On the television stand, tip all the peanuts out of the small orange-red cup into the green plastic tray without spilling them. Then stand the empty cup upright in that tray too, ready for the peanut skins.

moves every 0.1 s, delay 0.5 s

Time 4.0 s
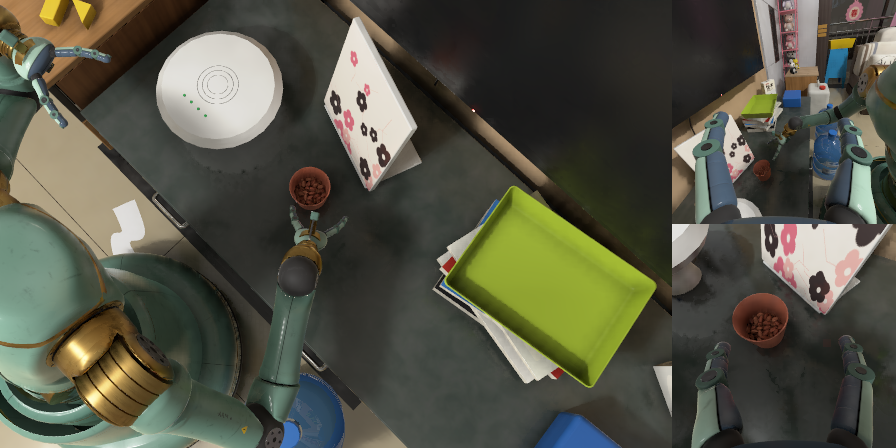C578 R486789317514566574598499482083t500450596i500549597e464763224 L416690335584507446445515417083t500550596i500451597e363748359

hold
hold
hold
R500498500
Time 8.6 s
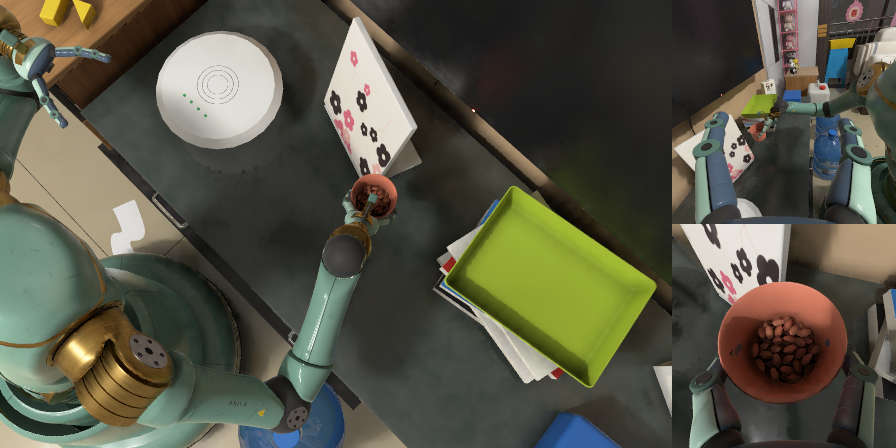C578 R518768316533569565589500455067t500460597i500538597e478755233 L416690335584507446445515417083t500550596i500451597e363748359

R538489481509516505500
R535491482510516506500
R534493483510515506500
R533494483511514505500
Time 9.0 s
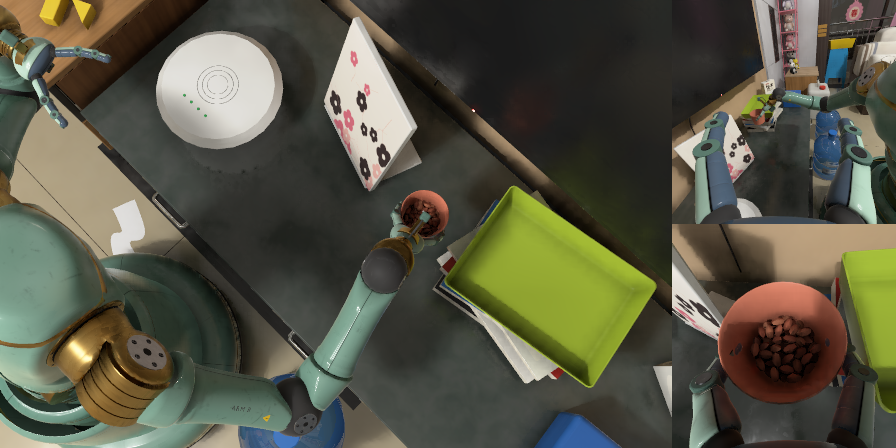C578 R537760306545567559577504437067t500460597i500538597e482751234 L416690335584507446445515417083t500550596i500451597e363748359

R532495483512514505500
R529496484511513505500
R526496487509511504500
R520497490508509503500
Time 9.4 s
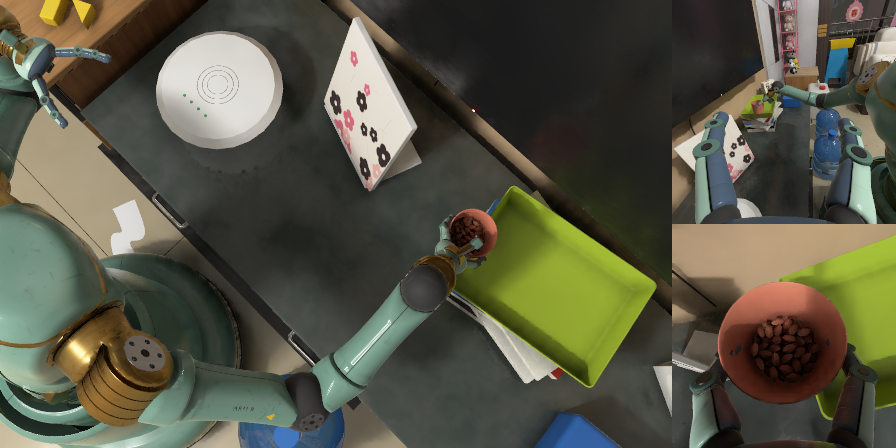C578 R554756298553564556559519422067t500460597i500538597e485747236 L416690335584507446445515417083t500550596i500451597e363748359

R512498493506506502500
R506498496503504501500
R502499498
hold
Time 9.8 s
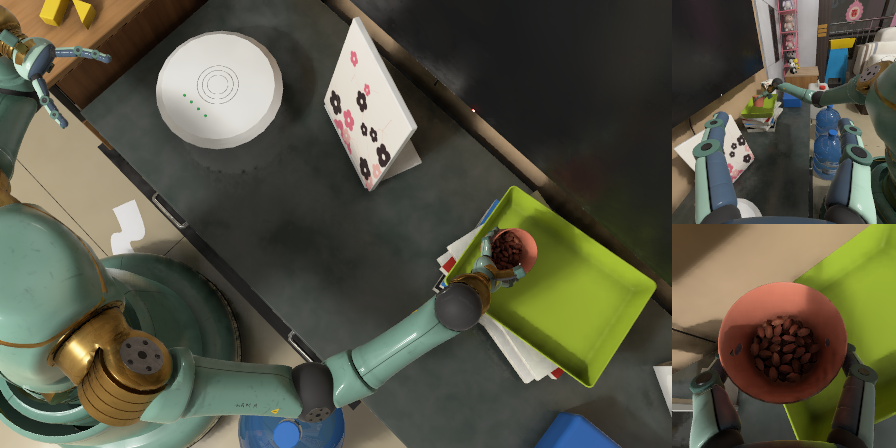C578 R568755291559559555541536416067t500460597i500538597e488743240 L416690335584507446445515417083t500550596i500451597e363748359

hold
hold
hold
hold
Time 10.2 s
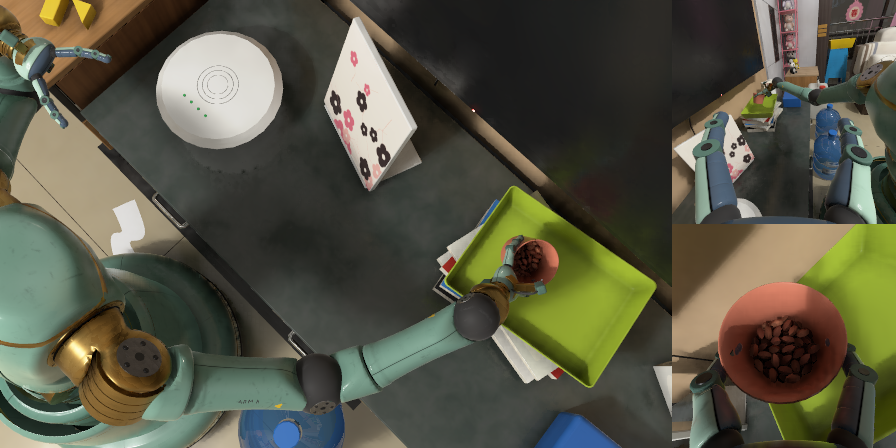C578 R573754289562557554533543416067t500460597i500538597e489741242 L416690335584507446445515417083t500550596i500451597e363748359

R498498500
Re499500505
hold
R499498499
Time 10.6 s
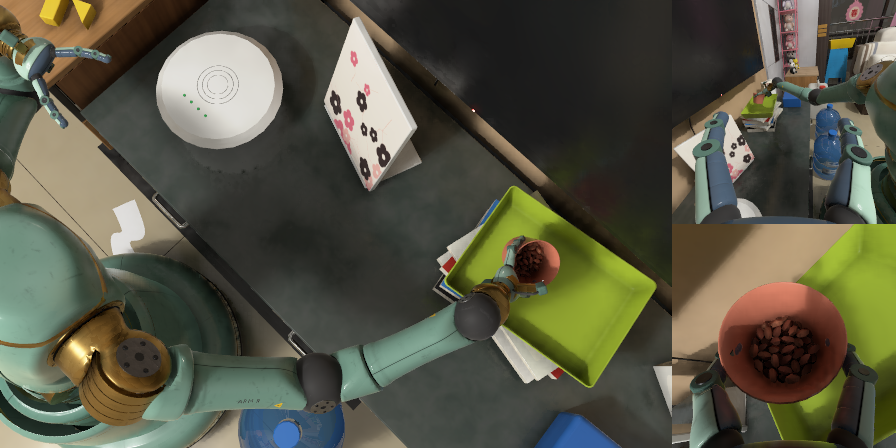C578 R574755289562557554533543416067t500460597i500538597e489741242 L416690335584507446445515417083t500550596i500451597e363748359

hold
hold
R498499499502501501500
R499499499505503502500
R500499500508506504500
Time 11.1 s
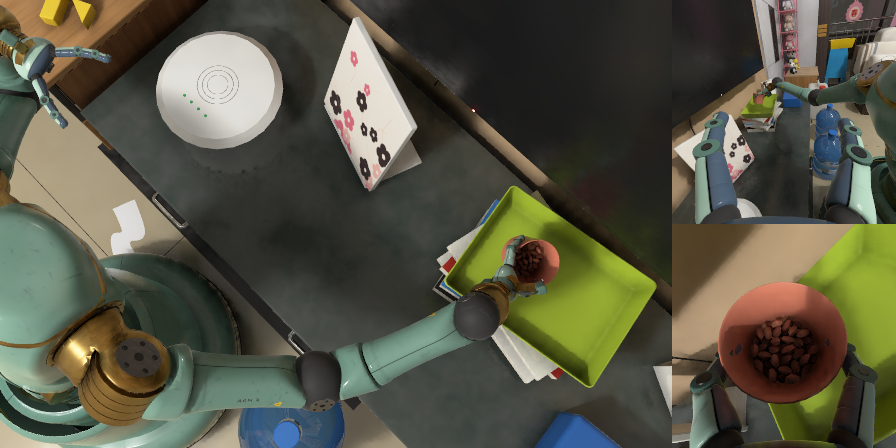C578 R573754289562557554533543416067t500460597i500538597e489741243 L416690335584507446445515417083t500550596i500451597e363747359

R500499500510508505500
R501499499512509505500
R502499499514510506500
R503499499515511506500
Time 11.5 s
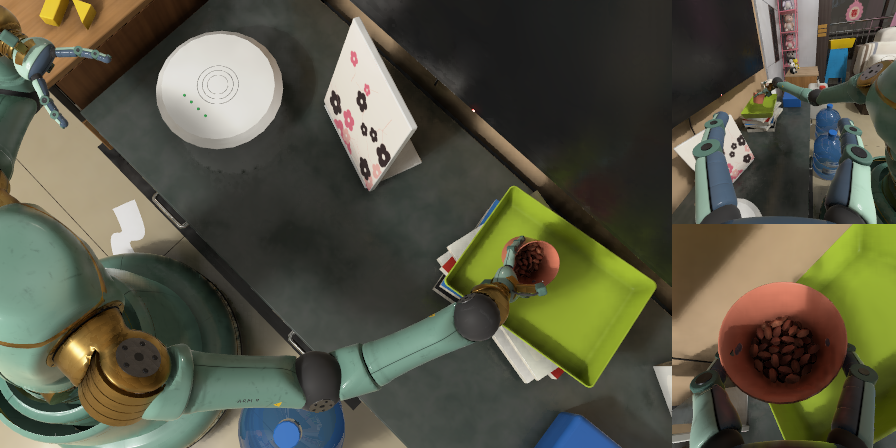C578 R573754288562556554530546417067t500460597i500538597e488742243 L416690335584507446445515417083t500550596i500451597e363748359

R504499499514511506500
R504500499514510506500
R505499499515510506500
R505500499515510506500t500519500i500467496
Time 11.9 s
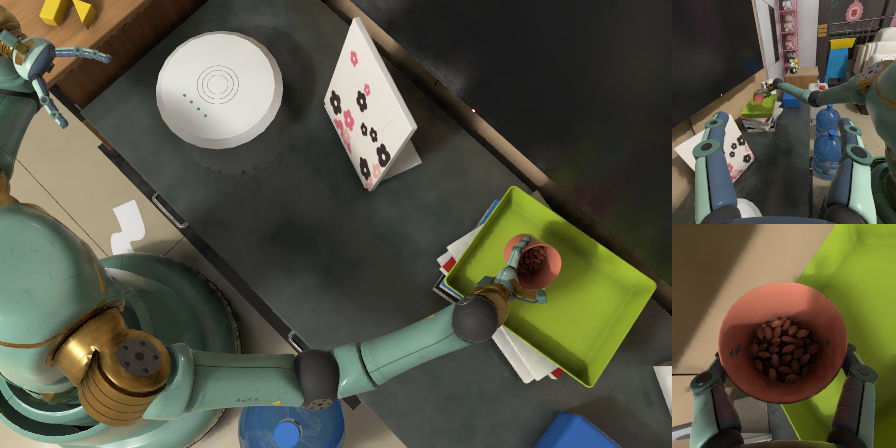C578 R574755288565553555518560422067t500460597i500538597e488743243 L416690335584507446445515417083t500550596i500451597e363748359

R505500499515510506500
R505499499515510505500
R505499499515510505500e501500512
R506499499515509506500
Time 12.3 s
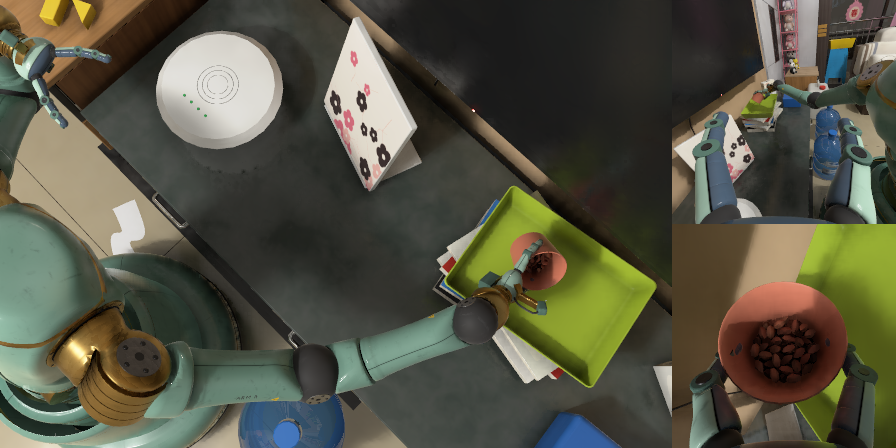C578 R577755288569546556498578438067t500460597i500538597e487744246 L416690335584507446445515417083t500550596i500451597e363748359

R505500499515509506500
R505500498515509506500t500521499i500467495
R505499497516508505500
R504499496515507505500
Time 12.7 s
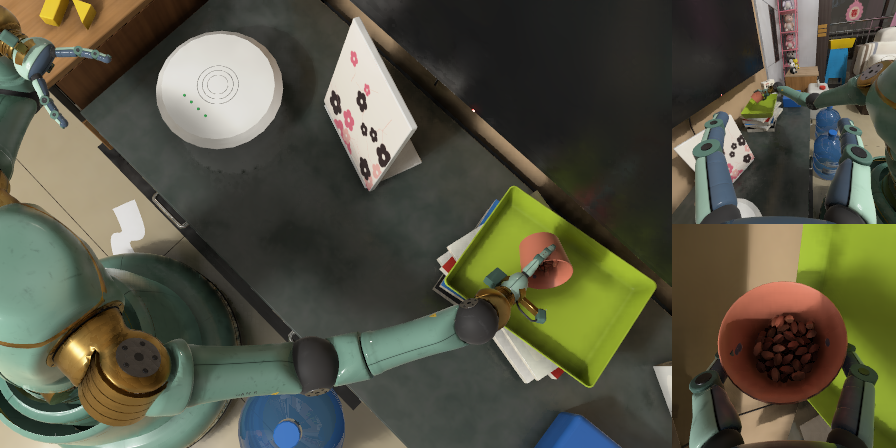C578 R580755288574540554483589458067t500460597i500538597e487745249 L416690335584507446445515417083t500550596i500451597e363748359

R503499495514507505500
R502499495513506505500
R501499495513505504500
R500499495512504503500
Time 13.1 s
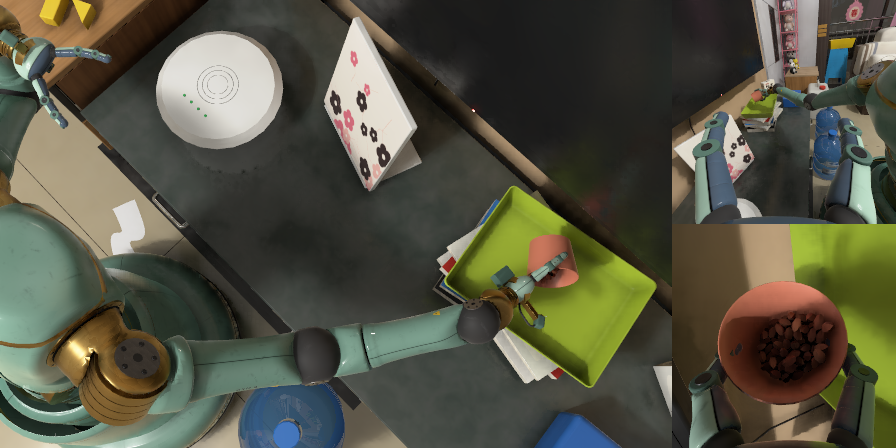C578 R583756287577534553471594483067t500461597i500538597e487743252 L416690335584507446445515417083t500550596i500451597e363748359

R499499496511503503500
R498498496511503504500
R498498496511503504500
R498499496510503503500
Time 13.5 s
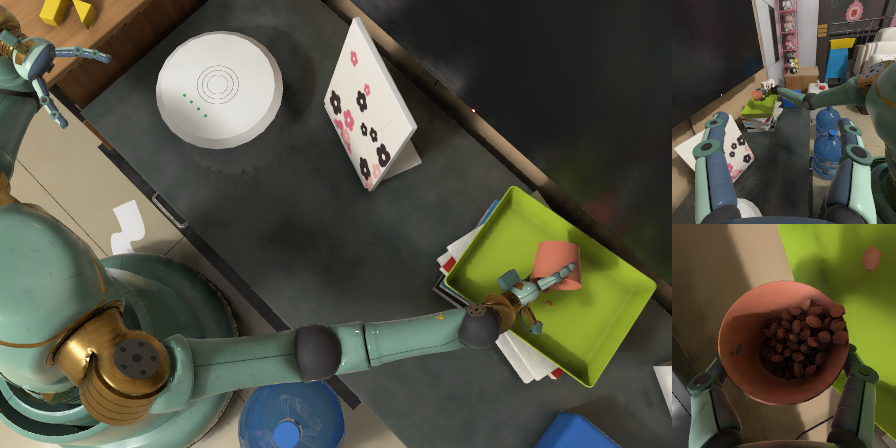C578 R584756285580529553463593505067t500461597i500539597e487743253 L416690335584507446445515417083t500550596i500451597e363748359

R498499496510503503500
R498498496511502504500
R498498496511502504500
R498499495511502503500
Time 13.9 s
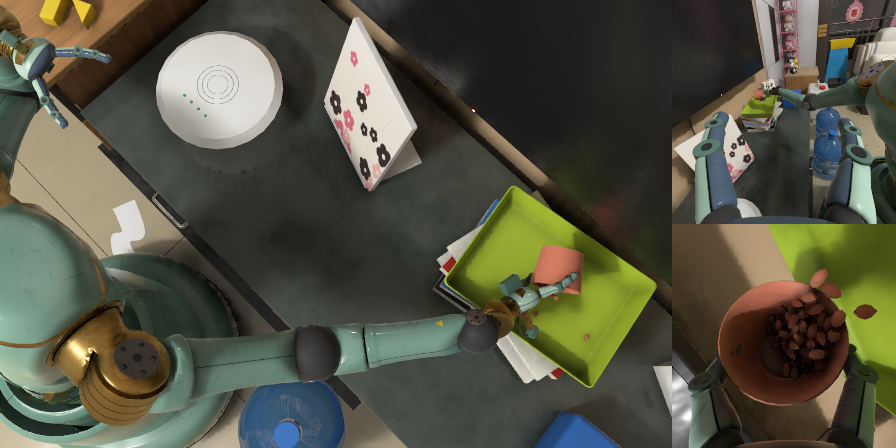C578 R585756284581525553459588522067t500461597i500539597e487744253 L416690335584507446445515417083t500550596i500451597e363748359

R498499495511503503500
R498498496511502504500
R498498496511502504500e499501505
R497498496511502503500e499501505
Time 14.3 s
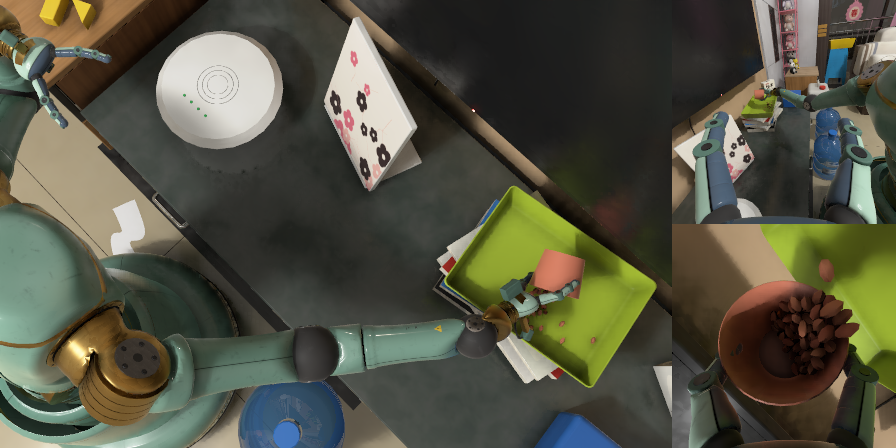C578 R584756282582521554455581537067t500461597i500539597e486745252 L416690335584507446445515417083t500550596i500451597e363748359

R497498497511502503500e499501503
R497498496510501504500
R497500497510501504500
R498499497508501503500
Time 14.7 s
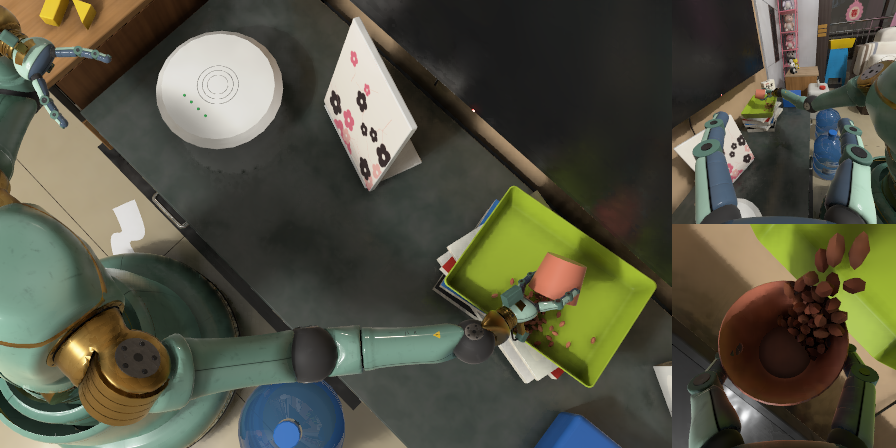C578 R584756280583516554452571551067t500461597i500539597e485746253 L416690335584507446445515417083t500550596i500451597e363748359

R498499498505501502500
hold
R499499499501500500500
R499498499
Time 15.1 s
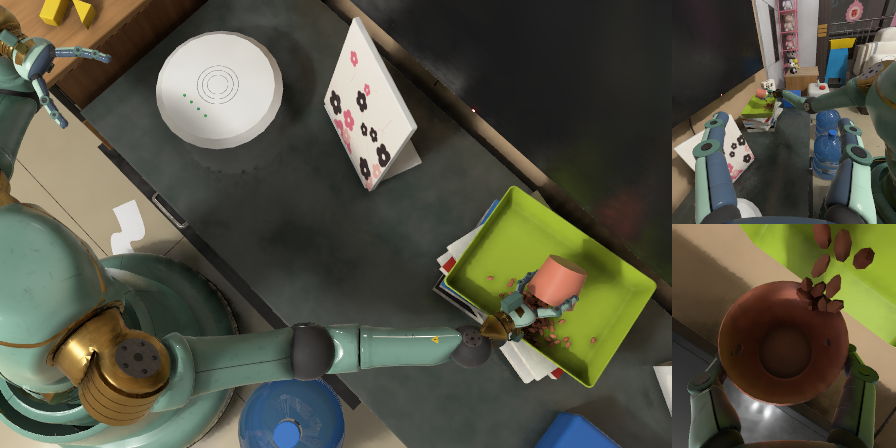C578 R584756279583512555450560563067t500461597i500539597e485747254 L416690335584507446445515417083t500550596i500451597e363748359

hold
hold
hold
hold
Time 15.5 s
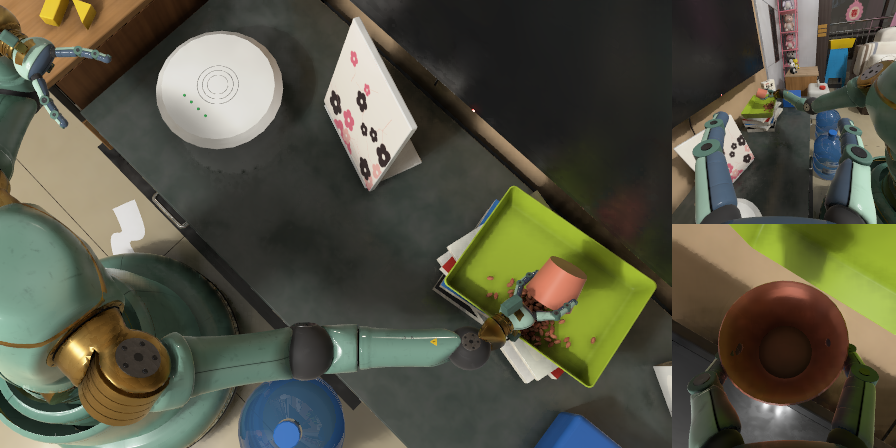C578 R584756278583511554449556566067t500461597i500539597e484747254 L416690335584507446445515417083t500550596i500451597e363748359

R498499500491499494500
R498498500481498487500
R499498500472496481500
R499498500465495477500
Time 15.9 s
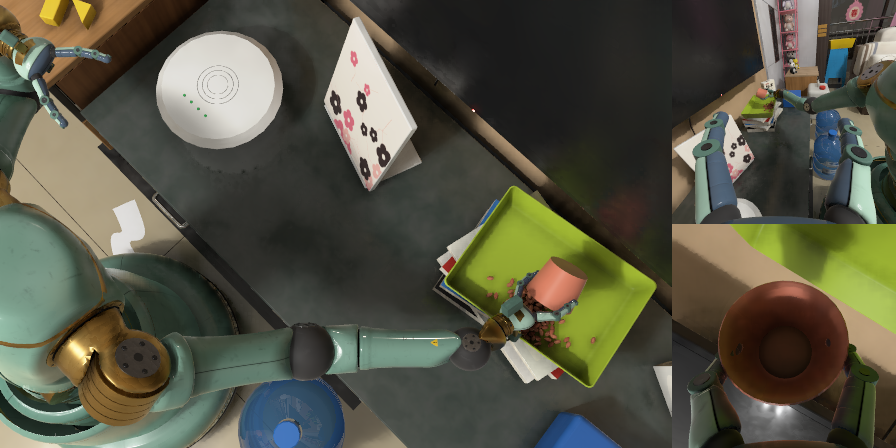C578 R584756278583511555449556566067t500461597i500539597e484747253 L416690335584507446445515417083t500550596i500451597e363748359

R499498499461495474500
R498498499459495473500e501500498
R498499499460495473500
R498499500463495475500
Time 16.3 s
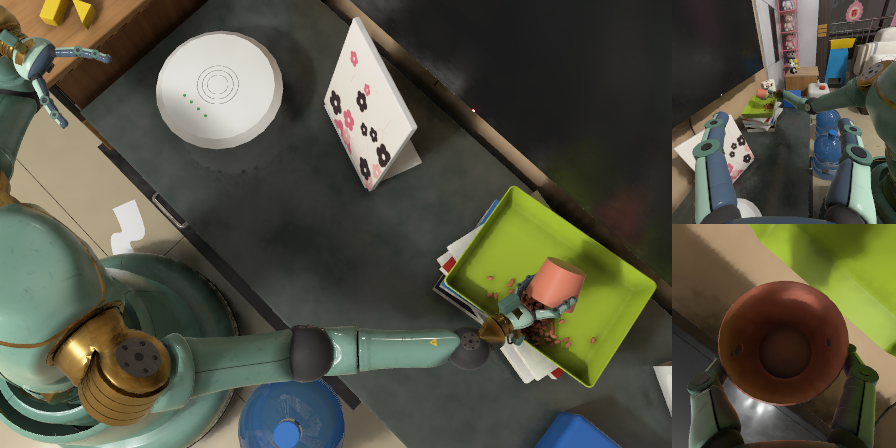C578 R583756279583511555459578547067t500461597i500539597e484748252 L416690335584507446445515417083t500550596i500451597e363748359

R499498499468496479500
R499498500473497482500
R498498501477497488500
R496498503480497493500
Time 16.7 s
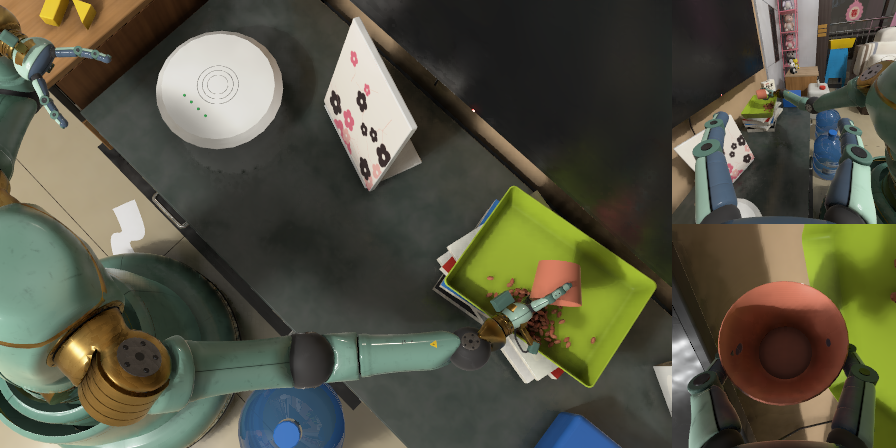C578 R583756278583511554488599498067t500461597i500539597e485748250 L416690335584507446445515417083t500550596i500451597e363748359

R495498506482498496500
R494498509483498497500e499502502
R493498511482497498500e499501504
R493498512482496499500
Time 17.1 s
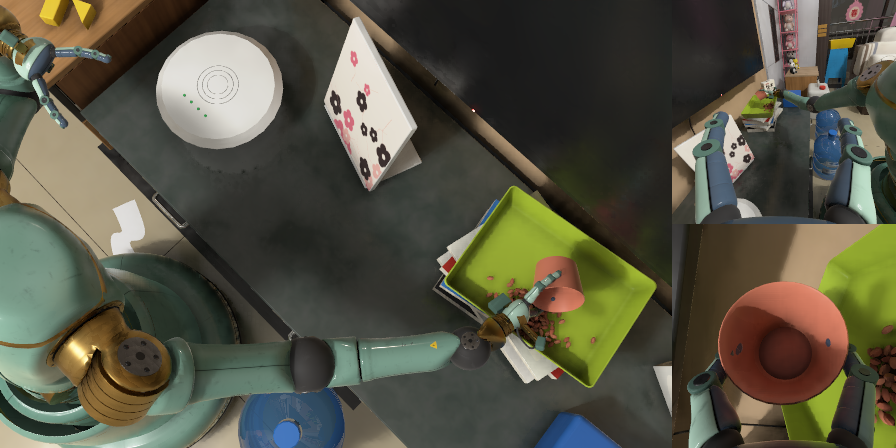C578 R584756279583511554518587454067t500461597i500539597e485748248 L416690335584507446445515417083t500550596i500451597e363748359

R492498513482496499500
R492498514482496499500
R492498514483495500500
R492498513483495501500
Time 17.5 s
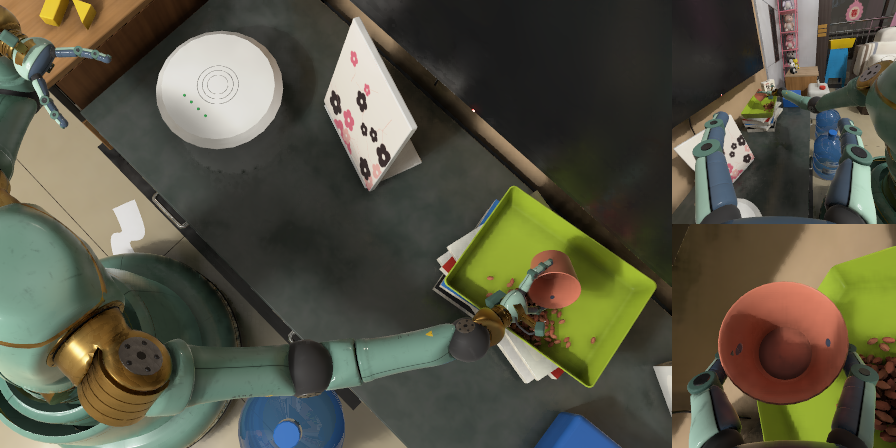C578 R581756282582523553526567431067t500461597i500539597e484749247 L416690335584507446445515417083t500550596i500451597e363748359

R493501511483494501500
R494504510483494501500
R495508509483493502500
R495512508483493503500
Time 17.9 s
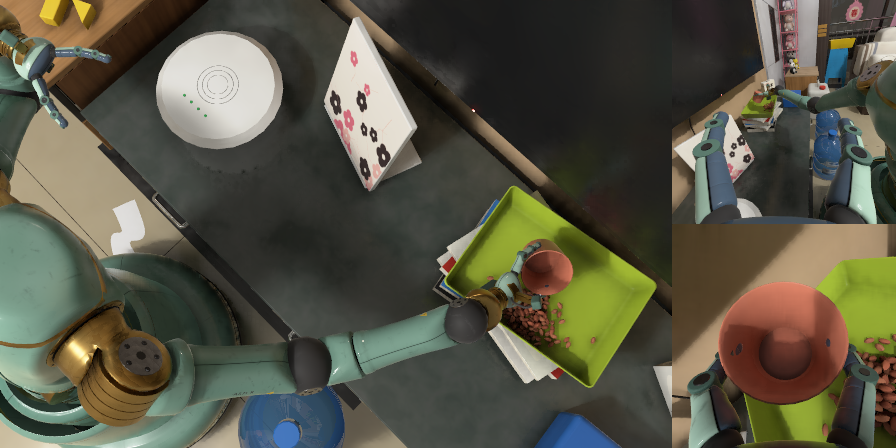C578 R579756288579534550530549418067t500461597i500539597e484749248 L416690335584507446445515417083t500550596i500451597e363748359

R496515505483492503500
R498517503484492503500
R499517501487493503500e507486505
R498517500489494502500e507487504
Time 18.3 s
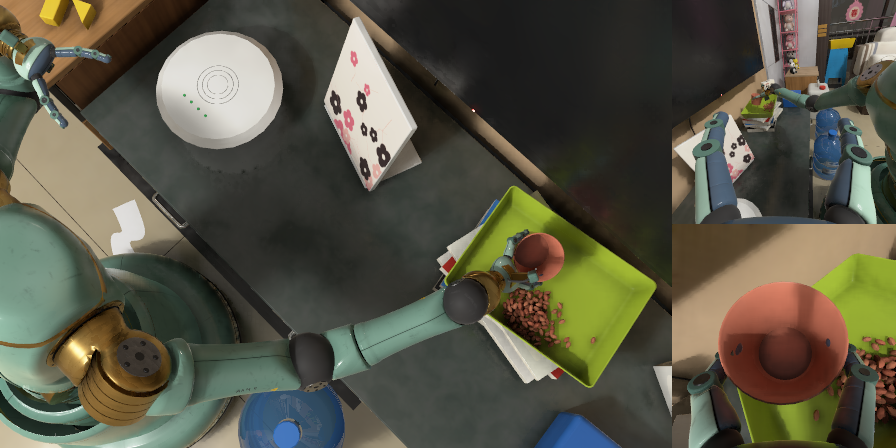C578 R576759293573550546538525411067t500461596i500539597e486745250 L416690335584507446445515417083t500550596i500451597e363748359

R499515498492496501500
R499513500495497501500
R498511500
R498507500
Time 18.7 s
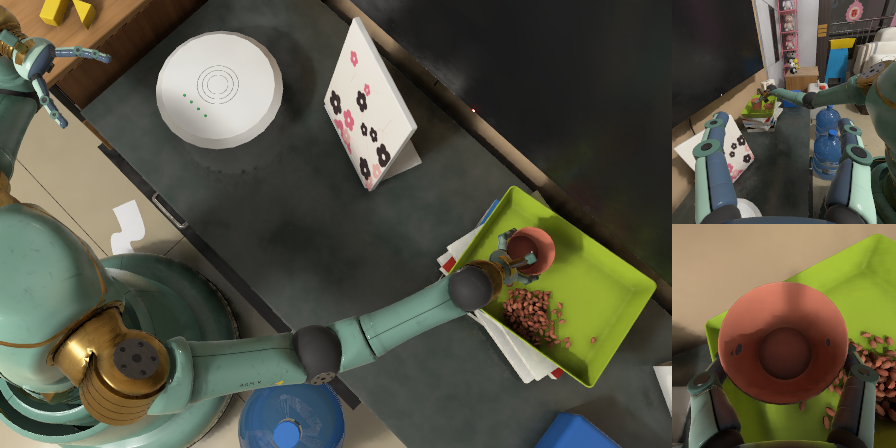C578 R575767295566564540548506412067t500461596i500538597e489741252 L416690335584507446445515417083t500550596i500451597e363748359

R498505499
R498503499
hold
R498501499
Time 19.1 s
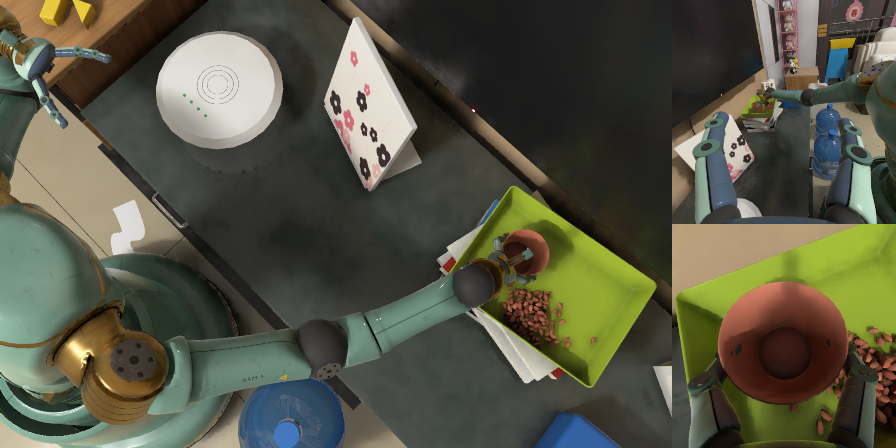C578 R576773295563568538552500414067t500461596i500538597e490738254 L416690335584507446445515417083t500550596i500451597e363748359

hold
hold
R498499499
hold
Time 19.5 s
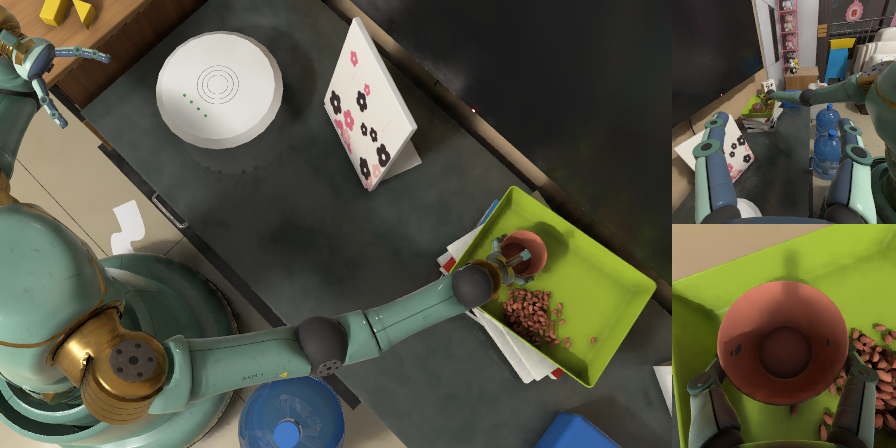C578 R576775294563568538552500414067t500461596i500538597e490738255 L416690335584507446445515417083t500550596i500451597e363748359

hold
hold
R498498499
hold
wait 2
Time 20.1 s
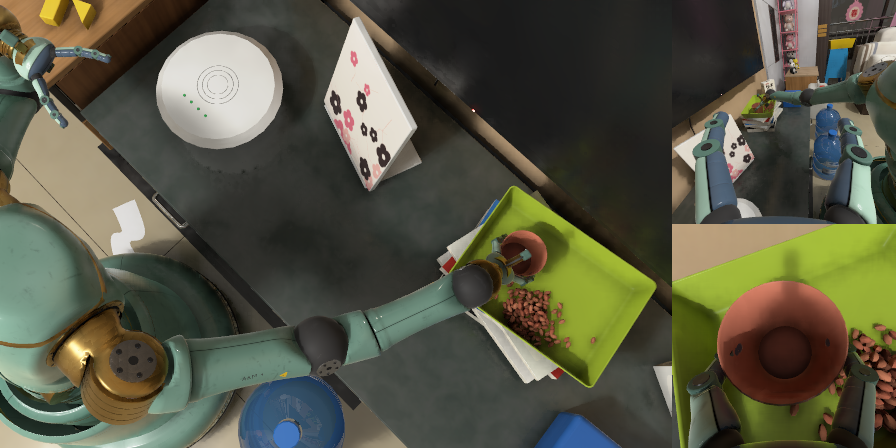C578 R576775294563568538552500414067t500460596i500538597e490738255 L416690335584507446445515417083t500550596i500451597e363748359

Rt500515501i500476499
Rt500504501i500493501
Rt500499500i500501500
Rt500497500i500503500
Rt500495500i500505500
Rt500490500i500510500
Rt500493500i500508500
Rt500497500i500504500
Rt500501500
R495496497
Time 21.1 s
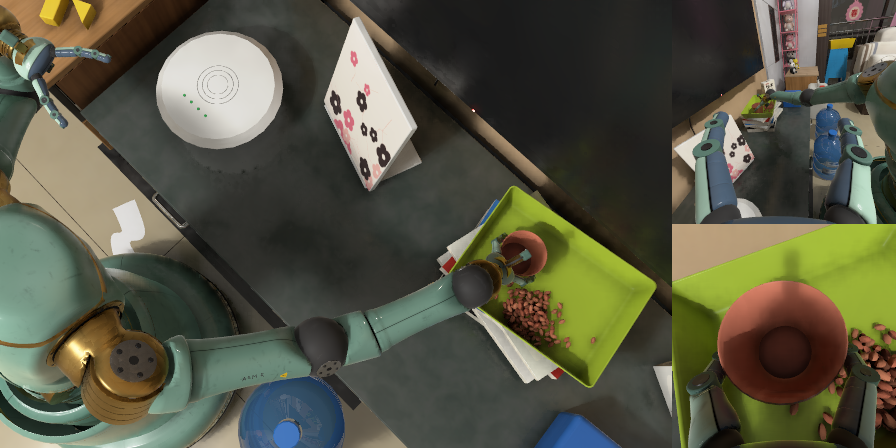C578 R576775294563568538552500414073t500457596i500541597e490738255 L416690335584507446445515417083t500550596i500451597e363748359

R490491494
R485483491
R481476489500500501500
R478470488497500505500
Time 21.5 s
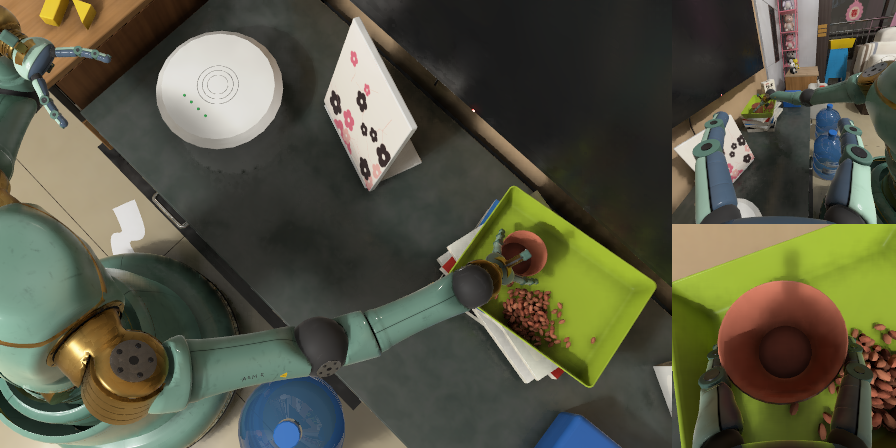C578 R576774294563568538552500414083t500450596i500550597e490738255 L416690335584507446445515417083t500550596i500451597e363748359

R478467488494500510500
R481468489493500513500
R484470490493500513500
R487471492493500511500
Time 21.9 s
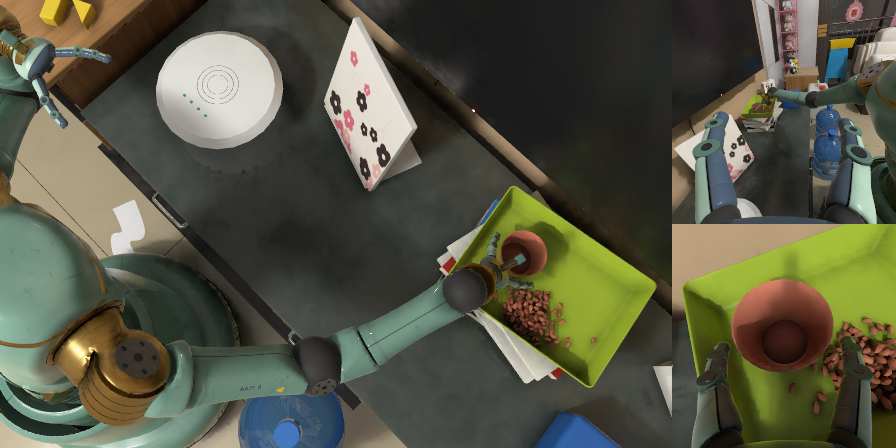C578 R571770292563568538552500414083t500450596i500550597e488742248 L416690335584507446445515417083t500550596i500451597e363748359

R489474493494500509500e507486508
R491480495497500506500
R494487497
R497493498
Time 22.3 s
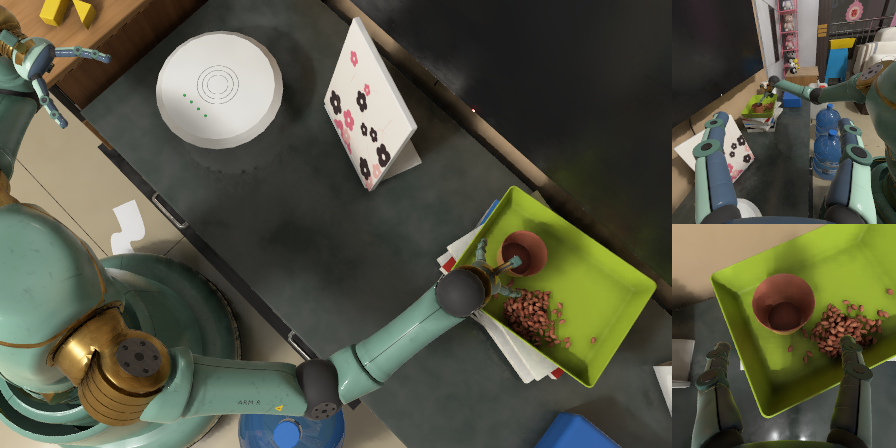C578 R562755286550581530551500414083t500450596i500550597e490739240 L416690335584507446445515417083t500550596i500451597e363748359

hold
hold
hold
hold
